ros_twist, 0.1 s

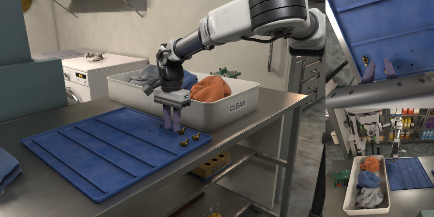R 600 152 58, 1 0 -100, 94 -34 0, 27. Base. Camera 288 906 403, 39 -86 -33, -91 -40 -3

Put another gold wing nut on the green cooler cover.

twist: {linear: {x: -0.023, y: -0.142, z: 0.018}, angular: {x: 0.00, y: 0.00, z: 0.00}}
gripper: {position: 0.027}
cmd_vel: {linear: {x: 0.000, y: 0.000}, angular: {z: 0.00}}
